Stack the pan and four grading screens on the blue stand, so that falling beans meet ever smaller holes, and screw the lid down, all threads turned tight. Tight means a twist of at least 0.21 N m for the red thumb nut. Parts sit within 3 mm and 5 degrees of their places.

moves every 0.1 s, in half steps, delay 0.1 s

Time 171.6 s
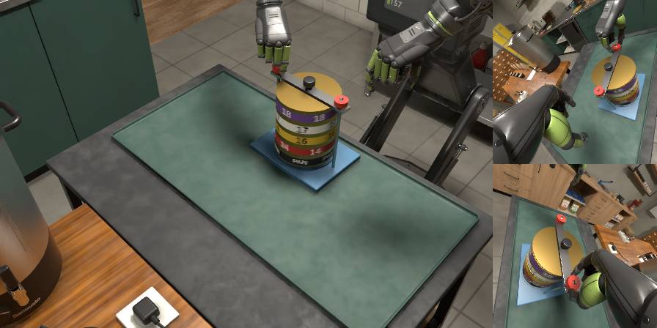C544 R516665505500600501506501400011t508528623i517564625m506543571r490540563l479539557e502623604 L566645456499600500600501506038t515489624i515417626m506457574r490460566l479461560e661624452

R494496505498570501500t515531488i505469486m500500497r500500497l500500498
R495496507500566500500e514464479
R495496507501550502500t516531487m500500497r500501497l500501498
R495496507501534502500
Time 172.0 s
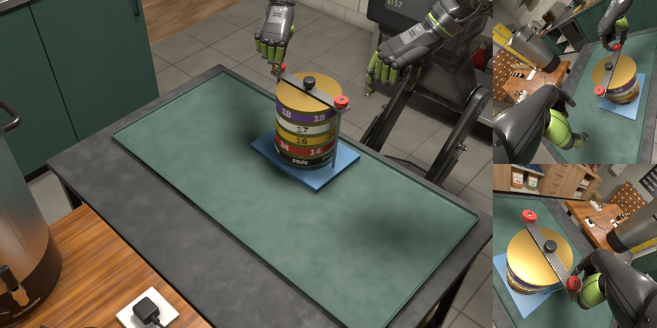C544 R516665505501600499463500407011t507528623i516564625m506544568r490540560l479539554e504616602 L566646455499600500600501506038t515489624i515417626m506457574r490460566l479461560e661624452

R496496508500528500500t518532487m500500497l500501498
R496496508500526500500
R498496507501526502500m500501498r499501499l500501499
R501498504500500500500
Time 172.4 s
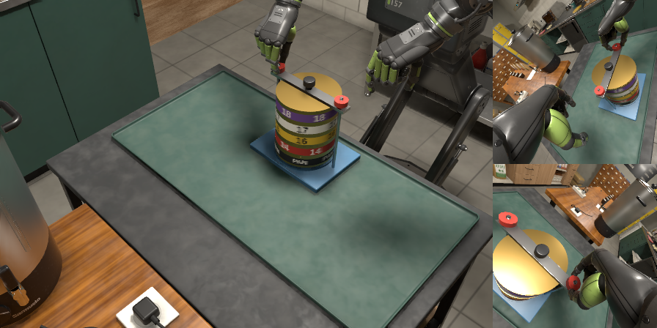C544 R515665505501600499441500420011t509528623i516564625m507544564r490541558l478541552e506613600 L566646455499600500600501506038t515489624i515417626m506457574r490460566l479461560e661624452

Rt518532487m500501499l500501499
Rr500501499
hold
hold
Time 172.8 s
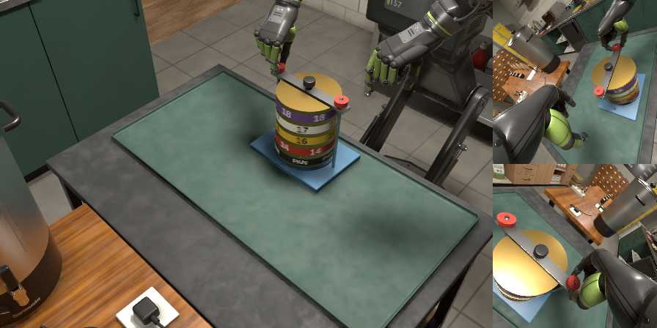C544 R515665505501600499441499419012t510528623i516564625m507545563r490542557l478542551e505614600 L566645456499600499600501506038t515489624i515417626m506457574r490460566l479461560e661624452

R501498504500488500500t514529490i504472489r500501499
R501498504500474500500t508514497i501487496r500501500
R501496504500470500500t499500500i500501500r500499500
R501494504500470500500t499497500i501502500r500499500
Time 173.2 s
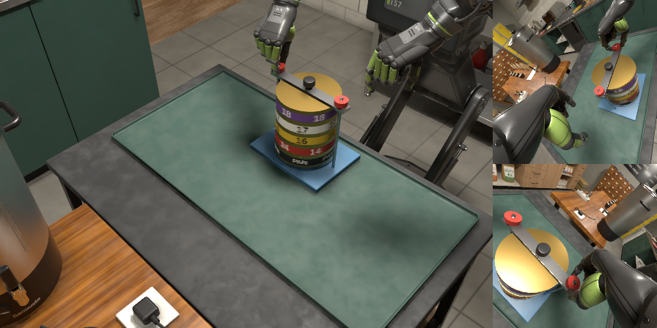C544 R515664505501600499450500414012t512528624i516565625m507545563r490543556l478542551e505615601 L566645456499600500600501506038t515489624i515417626m506457574r490460566l479461560e661624452

R503480503500478500500t499495500i501504500
R501462504500486500500t501487500i500512500m500499504r500500503l500499501e504488507
R492448522500484500500t502484500i499518499m500500506r500499503l501498505e503486523
R479440540500480500500t503488500i499512500m500500506r500499507l500499504e499494542
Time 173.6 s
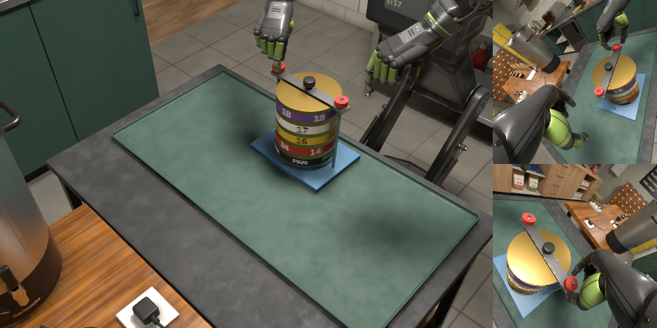C544 R515661505501600499465500406021t511522624i517571626m507544564r490542556l478542551e504615603 L566645456499600500600501506038t515489624i515417626m506457574r490460566l479461560e661624452

R467446561500478500500t503495500m500500506l500499503e497504559
R459456573500478500500m500499505r500500503l500500502
R459466570500482500500m500499504r500500502
R464470558499484498500r500500502l501500502
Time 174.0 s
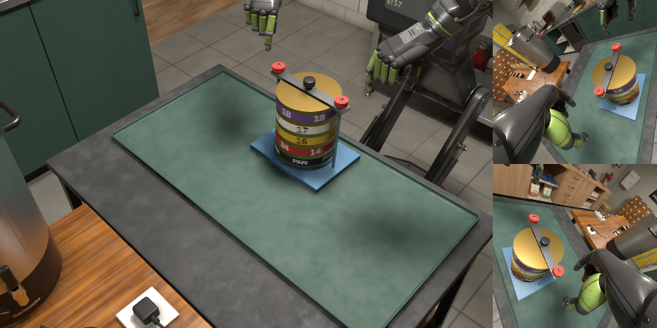C544 R509650517501600500480500402038t514511624i516583626m507544572r490540563l478540556e504616615 L566645456499600500600501506038t515489624i515417626m506457574r490460566l479461560e661624452

R476480540502488499500
R488490523502494499500r500500502l500500502
R498494510500498500500
hold
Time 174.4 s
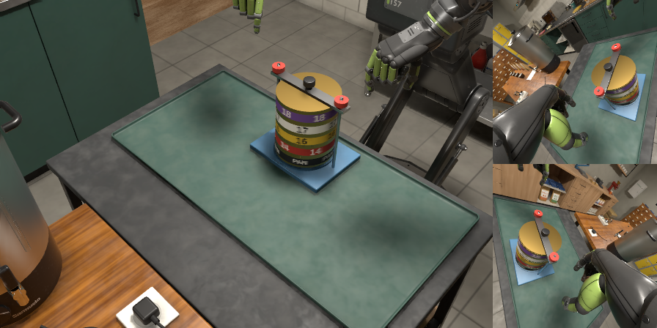C544 R503646526502600499489500401037t515511624i516583626m506543574r490540565l479540558e504618623 L566645456499600499600501506038t515489624i515417626m506457574r490460566l479461560e661624452

R501498502
Rl501499501
hold
hold
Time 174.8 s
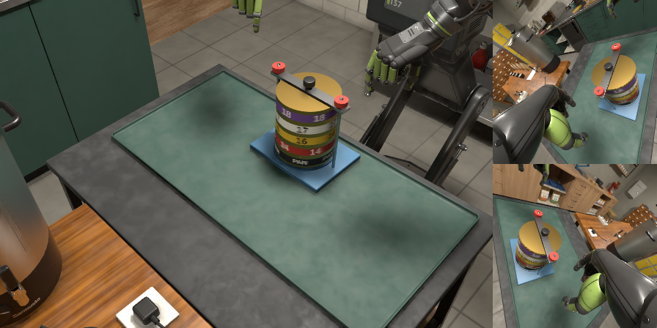C544 R503645526502600499489499401037t515511624i516583626m506543574r490540566l478540559e504619623 L566645456499600500600501506038t515489624i515417626m506457574r490460566l479461560e661624452

hold
hold
hold
hold
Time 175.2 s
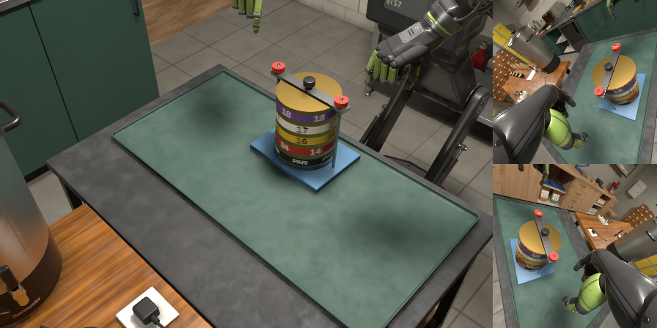C544 R503646526502600499489500401037t515511624i516583626m506543574r490540566l479539559e504619623 L566645456499600500600501506038t515489624i515417626m506457574r490460566l479461560e661624452

done
